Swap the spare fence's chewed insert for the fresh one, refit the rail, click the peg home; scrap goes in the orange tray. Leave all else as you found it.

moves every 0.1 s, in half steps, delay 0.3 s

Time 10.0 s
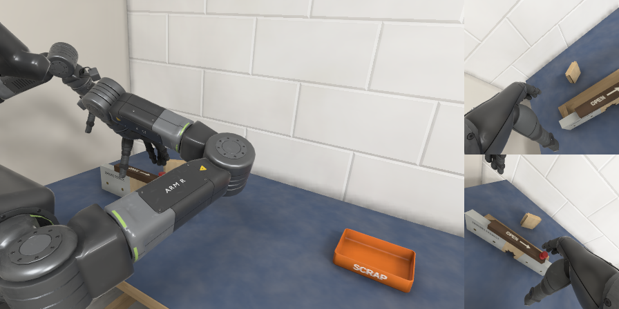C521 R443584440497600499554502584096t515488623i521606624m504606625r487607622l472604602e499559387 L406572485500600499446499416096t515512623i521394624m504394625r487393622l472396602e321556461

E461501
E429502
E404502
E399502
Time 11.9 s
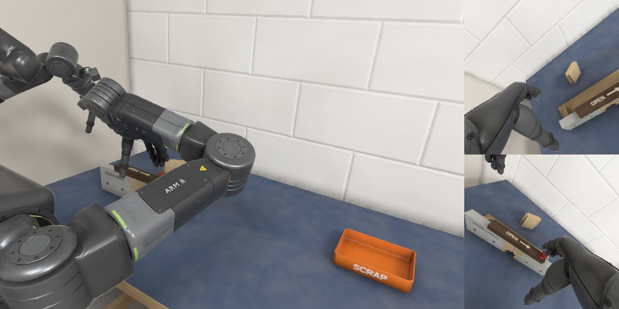C521 R443584440497600499554502584086t515488623i518605624m504572617r488577620l473589609e500559387 L406572485499600499446499416096t515512623i521394624m504394625r487393622l472396602e321556461

Rl500498475
Rm500500498r500501497l500501494
Rm500500499r500500498l501500498
Rl501500498
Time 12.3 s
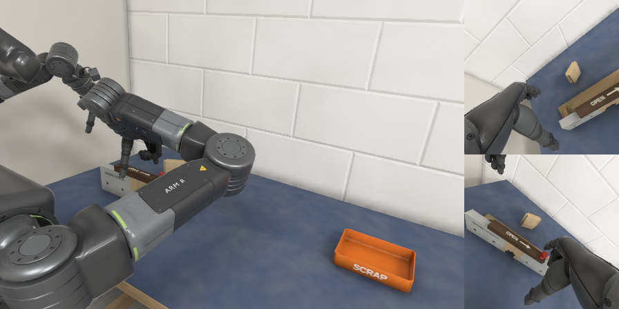C521 R443584440497600499554502584072t515488623i515605624m506543575r490540568l479538563e499559387 L406572485499600499446499416096t515512623i521394624m504394625r487393622l472396602e321556461

Li501500500r500505501
Lm501500500r500528499l501515506
Li502500500m502500500r501560478l505546502
Lr502558452l507563477
Lr504532448l506546454
Lr502507468l503517460
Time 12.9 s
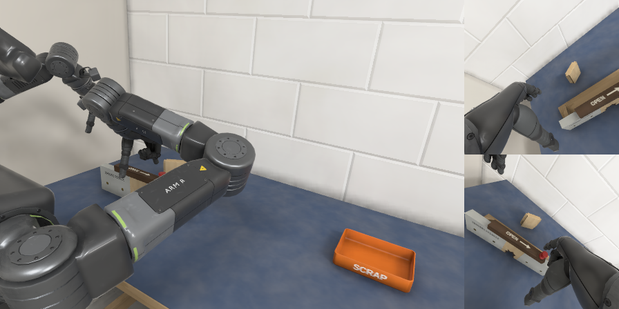C521 R443584440497600499554502584072t515488623i515605624m506543575r490540566l479539560e499559387 L406572485499600499446499416096t515512623i522395624m505394625r487413622l473406607e321556461

Lr500500489l501501482
Ll500498495
Lr500500499l500499497
Ll500499497
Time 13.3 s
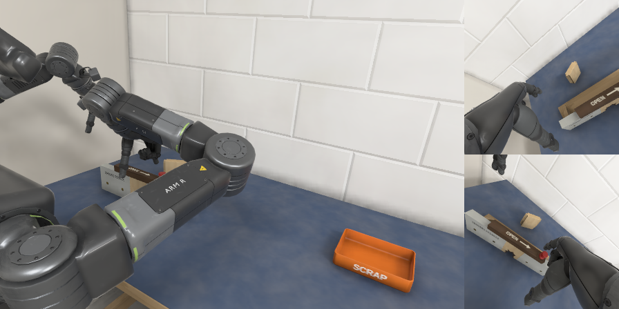C521 R443584440497600499554502584072t515488623i515605624m506543575r490540566l479539560e500559387 L406572485499600499446499416096t515512623i523394624m506394625r490460568l478462564e321556461

hold
Ll501500499
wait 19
R508498503504494504500t500502501i500494502 L509516497t500498500i500505501m500502500
R518498508508488509500t500507502i500487502e528502471 L520538498t500493501i500510501m500507500
R529498514512482513500t500512501i500484501e544506453 L534562498t500488501i501514501m500512500
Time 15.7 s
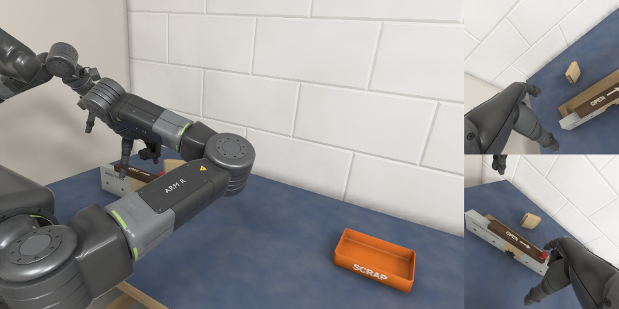C521 R443584440497600499554502584072t515488623i515605624m506543575r490540566l479539560e500559387 L406572485499600499446499416096t515512623i523394624m506394625r490460566l479461560e321556461

R536496518515480516500t500513501i500489500e549520449 L541570500t500486501i501512500m500512500
R537498520515478519500i500491500e549538449 L540570501t500488500i500511500m500512500
R537500520516476520500i500489500 L532560503t500489500i500511500m500512500
R533498518516478518500 L523544501t500488500i500510500m500512500
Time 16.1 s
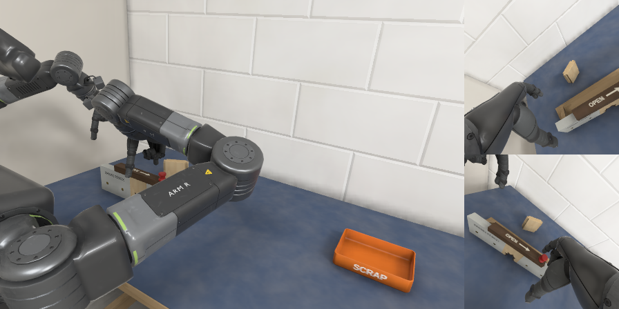C521 R447584443491599505546500589056t515496624i515590626m506543575r490540566l479539560e507561379 L411581486499600499446499416083t515503624i524407626m506403625r490460566l479461560e324559463

R531498515515482513500t500502498i500496500 L514528498t500494500i500504500m500505500
R521498511511486509500t500507499i500498500 L506512497t500496500i500503500m500505500
R514498506507490507500t500510500i500499500 Lt500501500i500501500m500501500
R507500502t500502500i500496500 L500498497t500493499i500505499m500505499r500500499l500500499
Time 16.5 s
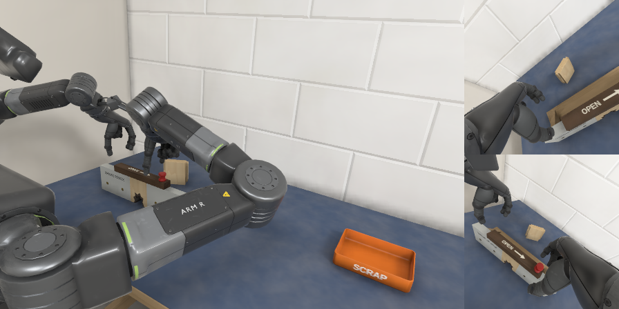C521 R454584448477597512532496595042t515504625i515579626m506543575r490540566l479539560e515569371 L417593487499600499446499416054t515488624i524421626m506418625r490460566l479461560e327563465

Rt500511499i501487498m500500498r500501499l500501498 Lt500499500i500501500m501502500r500499500
Rt500503500i500501500m500500499r500500501l500501499 Lt500493500i500503500m500504500
R499498499t500501500i500503500m500500501r500500501 Lt500501500i500498500m500500501
Rt500499500i499507500m500500501 Lt500501500m500499500
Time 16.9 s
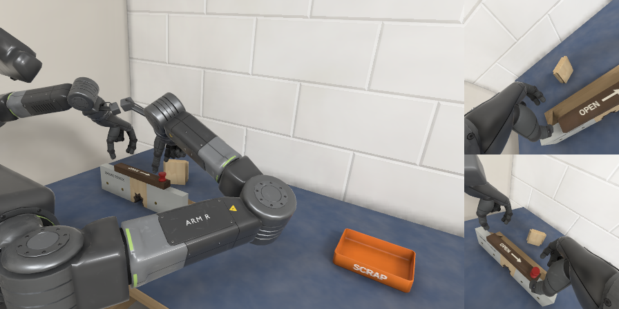C521 R456584449472595514526493596033t515511625i515576626m506543574r490540566l479539560e516572368 L418594486499600499446499416046t515484624i524424625m506422625r490460566l479461559e327563465

Ri500503500 Li500498500l500500501
Rt500501500 Lr500501500
R499496496 L497498500
hold
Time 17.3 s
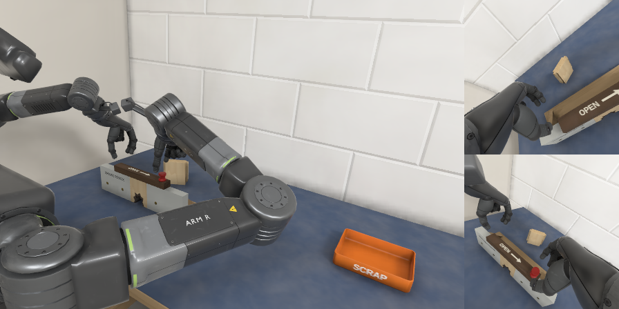C521 R456584449472595514527493596030t515515624i515577625m506543574r490540566l479539559e516572368 L418594486499600499446499416046t515483624i524423625m506423625r490459566l479461559e327563465

hold
hold
R500518497
R500540497
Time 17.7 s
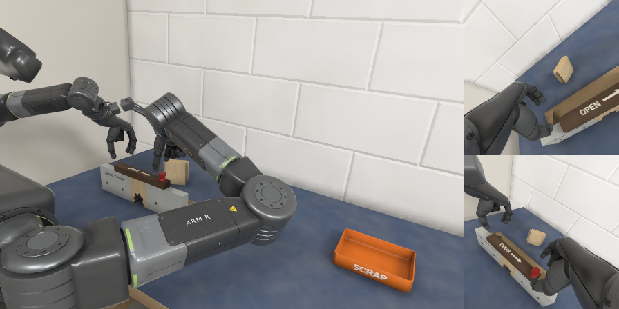C521 R456584449472595514527493596030t515516624i515578625m506543574r490540566l479539559e516572368 L417594487499600499446499416047t515484624i524422625m506422625r490460566l479461560e327564465

R499548499
R499538499
R500520497
hold
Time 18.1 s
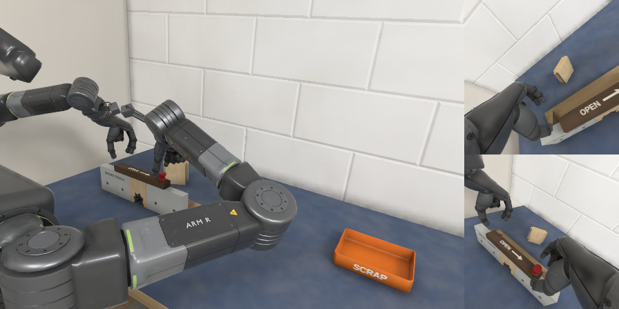C521 R456590449472595514527493596030t515516624i515578625m506543574r490540566l479539559e517575367 L417594487499600499446499416047t515484624i524422625m506422625r490460566l479461560e327564465

hold
hold
Rt500505500i500495500 L500518497
L500538497
R499498499t500505500i500495500 L500544497
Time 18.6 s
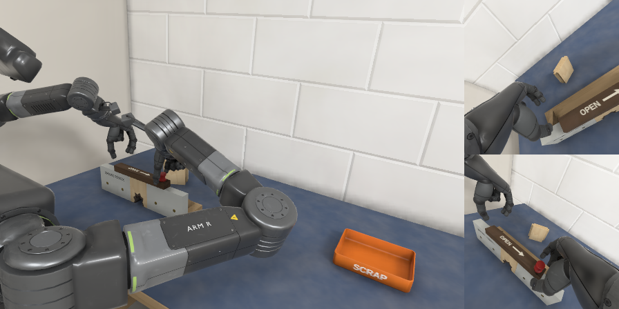C521 R456593449472595514527493596030t515516624i515578625m506543574r490540566l479539559e517577367 L417594487499600499446499416047t515484624i524422625m506422625r490460566l479461560e327564465

Rt500504500i500495500 L500534497
Rt500504500i500495500 L500524497
Rt500504500i500495500 L500518497
Rt500504500i500495500 L500516497
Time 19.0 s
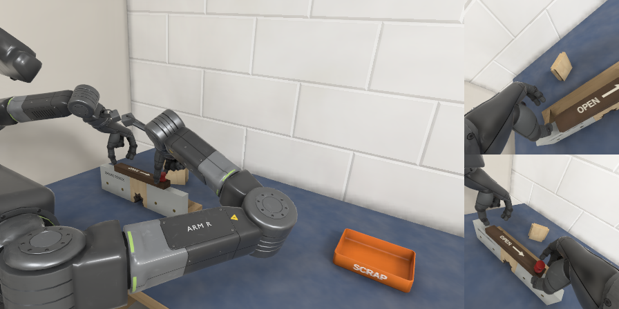C521 R456593449472595514527493596022t515521624i515573625m506543574r490540566l479539559e517577367 L417600487499600499447499416047t515484624i524422625m506422625r490460566l479461560e326567465

Rt500504500i500498500 L500516497501500501500
Rt500505500i499500500
Rt500505500 Lt501501501
Rt500505500i500501500
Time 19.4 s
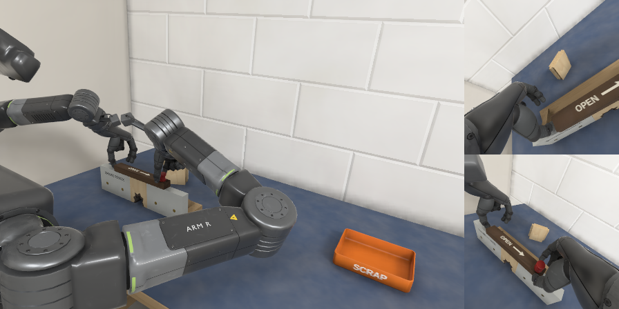C521 R456593449472595515527493596016t515525625i515568626m506543574r490540566l479539559e517577367 L417602486500600499447499416047t514484624i524422625m506422625r490460566l479461560e326567465

Rt499504500
Rt499505500 Lt502501501
Rt500505500
Rt500505500
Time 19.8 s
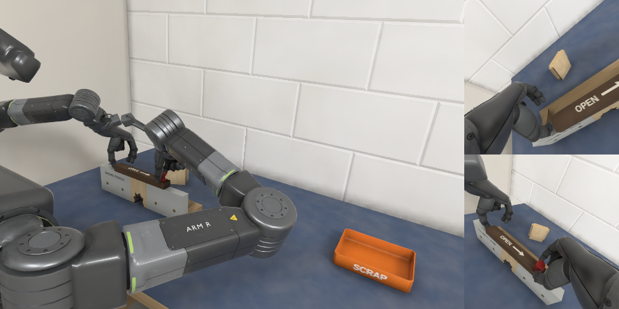C521 R456593449472595514527493596010t516531625i515569626m506543574r490540566l479539559e517577367 L417602486499600499447499416047t514484624i524422625m506422625r490460566l479461560e326567465

Rt500501499i500498499
Rt501509497i501489498m500500499r500500499l500500499
Rt502517494i502481495m500500497r500500497l500500497 Lt503501501
Rt502522491i503477493l501500497
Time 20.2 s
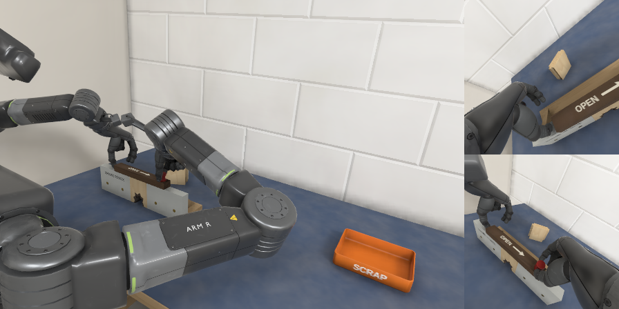C521 R456593449472595514527493596006t515535625i515568625m506543574r490540566l479539559e517577367 L417602486499600499447499416047t514484624i524422625m506422625r490460566l479461560e326567465

R500496500m500500497r500500497
Rt502522491m500500497r500500497l501501498
Rm500500497l501501498
Rm500500497r500500497l500500498
Rm500500497r500501497l500500498
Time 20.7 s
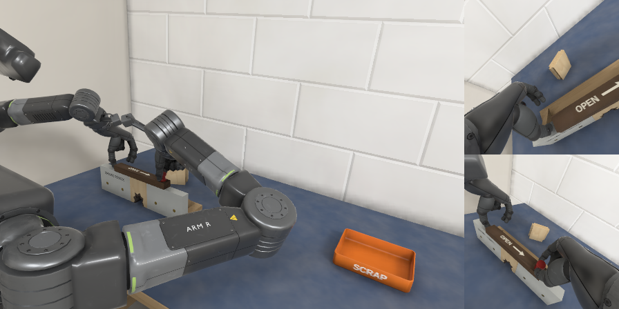C521 R456594449472595514527494596002t515537624i515565625m506543571r490540563l479540556e517577367 L417602487499600499446498416047t514484625i524422625m506422625r490460566l479461560e326567465

hold
R501490499m500500497r500501497l500501498 Lt503501500
R501482499 L497518497
R500474500
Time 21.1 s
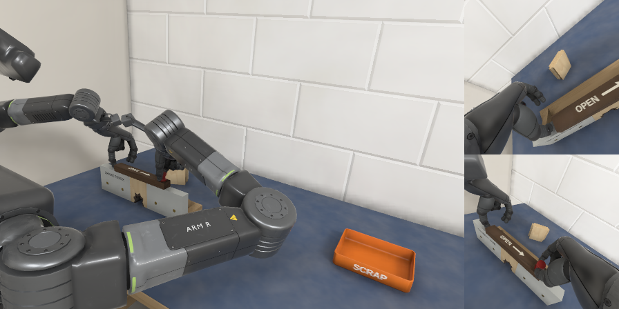C521 R456594449472595514527493596002t515537624i515565625m507543567r490540559l479540553e517577367 L417602487499600499446498416047t514484625i524422625m506422625r490460566l479461560e326567465

R500470500t503522491i503478492m500501498r500501499l500501499 L499518496t503501501
R500474500 L499518496t503501501
R500476497
Rm500501500r500502499
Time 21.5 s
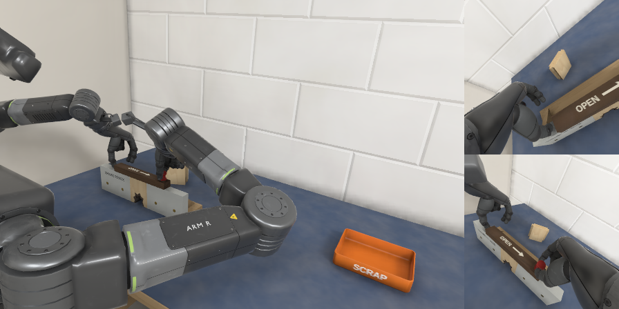C521 R456592449472595514527494596003t514537624i515566625m507543564r490541557l478541552e517576368 L417602487499600499446498416048t515484624i524422625m506422625r490460566l479461560e326567465

hold
hold
Rt503519493i503480493 L500508497
R501498499t503518493i503481493 L499496496
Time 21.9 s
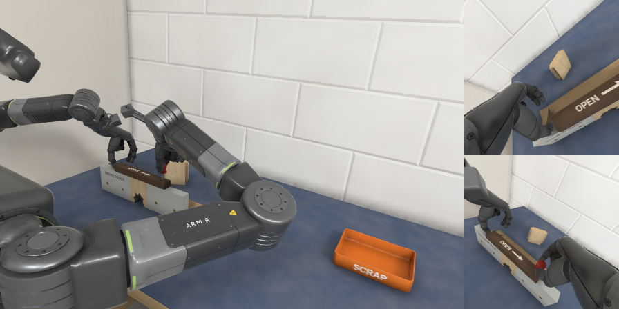C521 R456588449472595515527493596002t514538624i515565625m507545563r490543556l478542551e517574368 L417602487499600499446499416047t515484624i524422625m506422625r490460566l479461560e326567465

Rt503517494i503482494 L497488491
Rt502515494i502485495 L495480486e494486497
R503496494 L504482480t498500500
R509498492t501514495i502486496 L516490479t497499499
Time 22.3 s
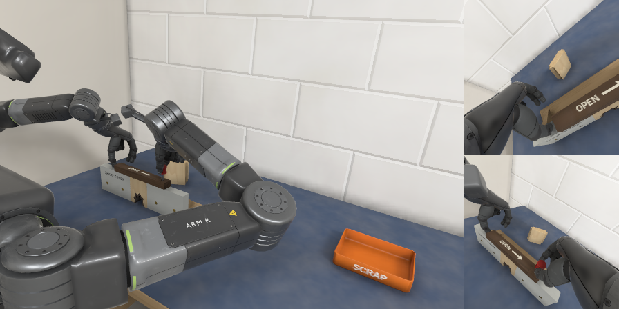C521 R456588449472595514527494596000t515539623i515563624m507545563r490543556l478542551e517574368 L417601487499600498446498416048t517485625i524422625m506422625r490460566l479461560e326567465

R522500485 L532496479
R536502477 L542498475
R551500466 L552498465
R559498461 L557498458
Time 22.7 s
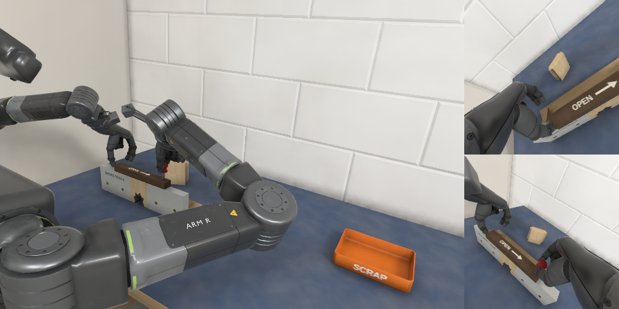C521 R457588449472595514527493596001t516539623i515564625m507545563r490543556l478542551e518574366 L419599483499600500446499416048t516485625i524422625m506422625r490460566l479461560e329565466

R562502458 L561498457
R562502458t500509497i502491497 L562498458e569484504
R561500457t500504499i501495499 L562498458
R561496457 L562498458
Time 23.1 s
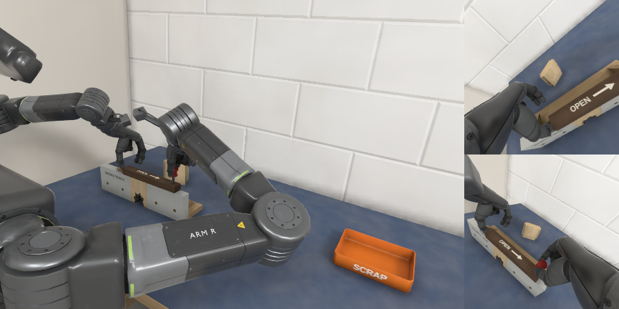C521 R467588442472595514527493596001t516539623i515564625m507545563r490543556l478542551e523576354 L429599477499600500447499416047t514484624i524422625m506422625r490460566l479461560e341564468

R561496457r499500501 L561500460
R557496461 L558500462
R544498470 L546500471
R529498478 L530498480
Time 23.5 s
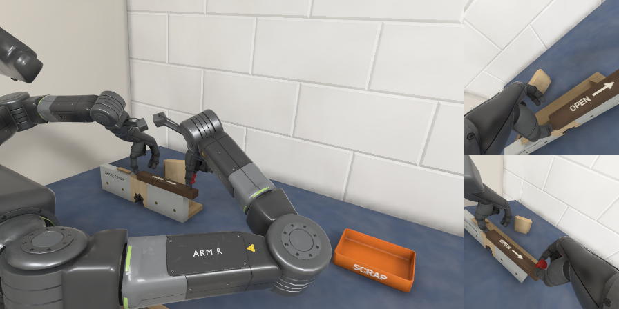C521 R480588434472595515527493596002t515538624i516564625m507545563r490543556l478542551e526578340 L442599469499600500447499415048t515484624i524422625m506422625r490460566l479461560e355561468

R513498491 L513498491
R502498496
hold
hold
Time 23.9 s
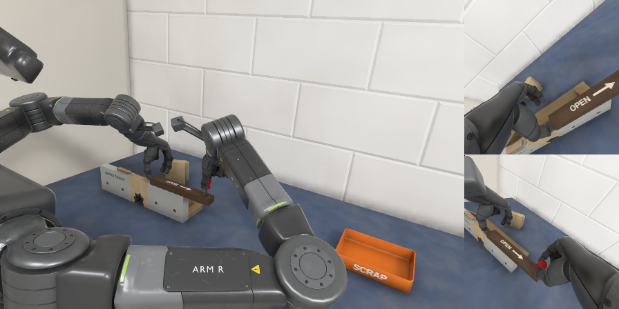C521 R489588429472595515527493596002t515538624i516564625m507545563r489543557l478542551e527578333 L451599464499600500447499415048t515484624i524422625m506422625r490460566l479461560e364561467

hold
hold
R497498500
L496498501
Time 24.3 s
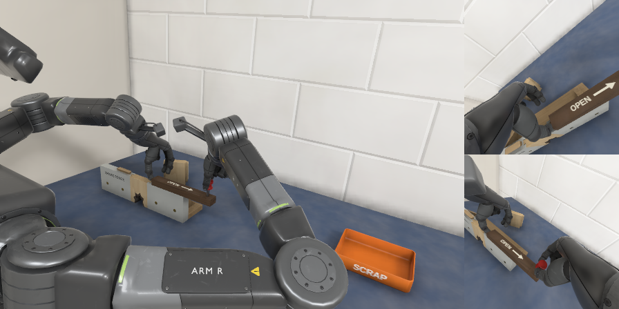C521 R489588429472595514527493596002t515538624i516564625m507545563r489543557l478542551e527578333 L451599464499600500447499415048t515484624i524422625m506422625r490460566l479461560e364561467

R496498501
hold
hold
hold
R494502500 L487478509
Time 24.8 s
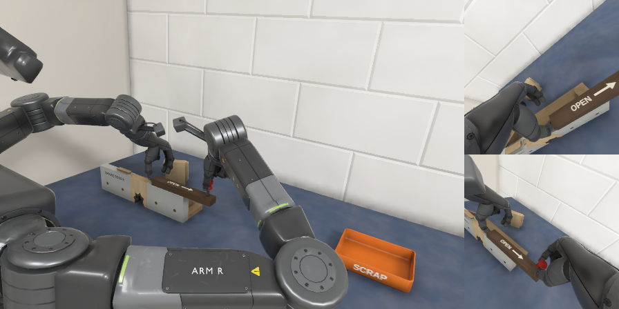C521 R489588429472595514527493596002t515538624i516564625m507545563r489543557l478542551e527578333 L451599464499600500447499416048t515484624i524422625m506422625r490460566l479461560e363561467

R493508504 L475460523e473480500
R493516504 L453458549e442486505
R494518500 L432474571e422500507
R496518498 L418484585e408514507
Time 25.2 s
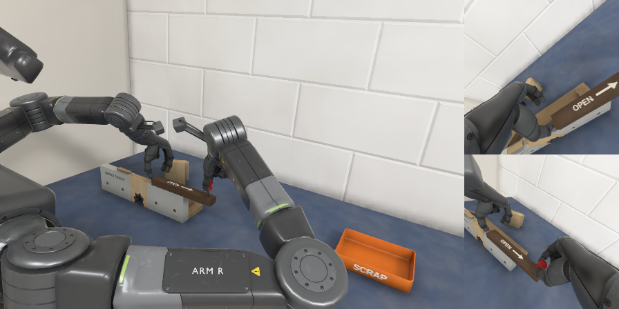C521 R489589429472595514527493596002t515538624i516564625m507545563r489543557l478542551e527579333 L449596466499600500446499416048t515484624i524422625m506422625r490460566l479461560e361559467

R497518500 L415488587e411512501
R497510500 L416488583
R499504499 L416488583
L415488585
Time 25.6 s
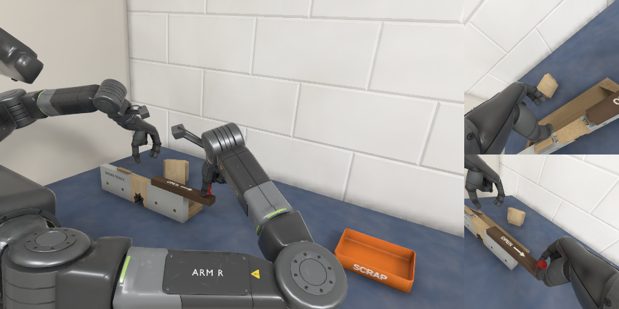C521 R488593429472595514527493596002t515538624i516564625m507545563r489543557l478542551e527580333 L435592482499600500446499416048t515484624i524422625m506422625r490460566l479461560e344560468

L419490586500498500500
L423490582
L434490573e455502487
L453490555e473502492
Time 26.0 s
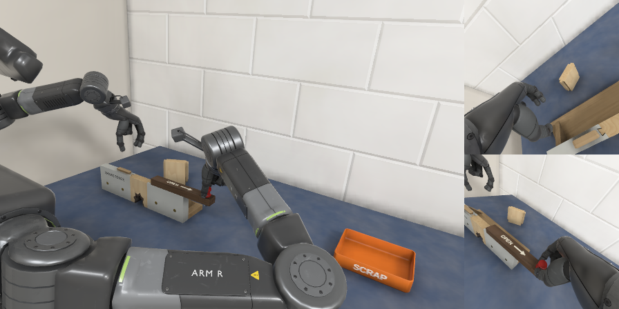C521 R488594429472595514527493596002t515538624i516564625m507545563r489543557l478542551e527581332 L418590499499600499447499415048t515484624i524422625m506422625r490460566l479461560e329563466

L470492536501500499500e485502495
L487498515
hold
hold
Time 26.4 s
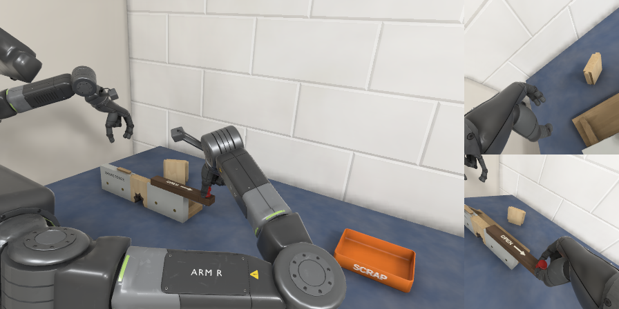C521 R488594429472595514527493596002t515538624i516564625m507545563r489543557l478542551e527581332 L408589511499600499447499415048t515484624i524422625m506422625r490460566l479461560e323564464

hold
L499498499
hold
R500498497
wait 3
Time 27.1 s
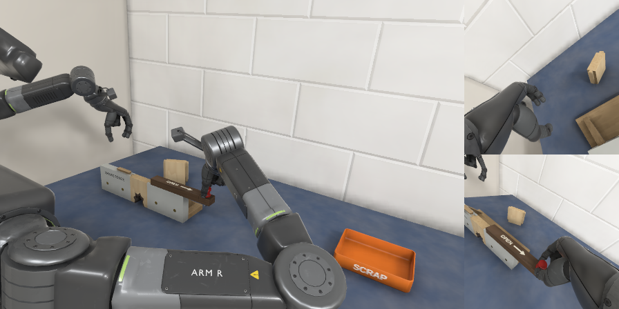C521 R488594429472595514527493596002t515538624i516564625m507545563r489543557l478542551e527580332 L407589511500600500447500415048t515484624i524422625m506422625r490460566l479461560e322564464

Rt500503499i500497499
Rt501500500i500499500
Rt500499500i500501500
Rt500498500i500502500
Rt500498500i500502500
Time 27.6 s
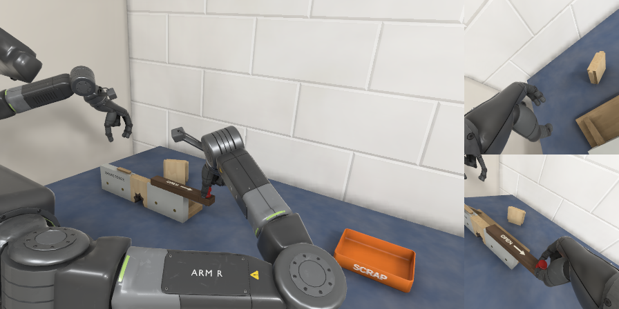C521 R488594429472595514527493596003t515537624i515565625m507545563r489543557l478542551e527580332 L407589511500600500447500415048t515484624i524422625m506422625r490460566l479461560e322564464

Rt500497500i500503500
Rt500487500i500508500m500499504r500498503l501498502
Rt500482500i500514500m500499506r500499504l500499503
Ri500511500m500500506r500498506l501498505
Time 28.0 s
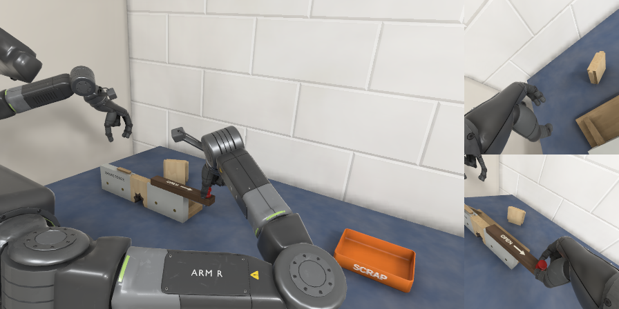C521 R488594429472595514527493596007t515535624i515567625m507545563r489543557l478542551e527580332 L407589511500600500447500415048t515484624i524422625m506422625r490460566l479461560e322564464

Ri500505500m500500506r500500504l500499504
Rt500497500i500499500m500499505r500500503
Rr500500502l500500502
R499482499m500500502
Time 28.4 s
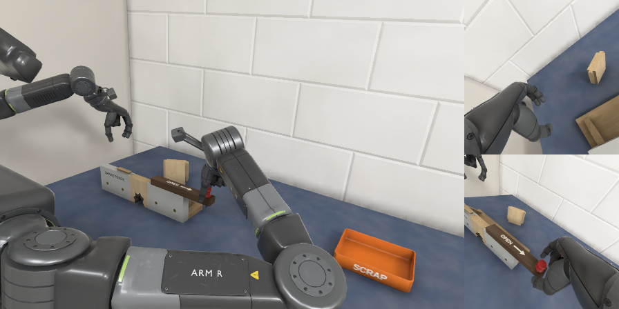C521 R488594429472595514527493596030t515518624i515580625m507544570r490541562l478540556e527580332 L407589511500600500447500415048t515484624i524422625m506422625r490460566l479461560e322564464

R496456501r500500502l501500502
R474446513499504496500r500499501
R439462535493510493500r500499501
R412486555490514490500
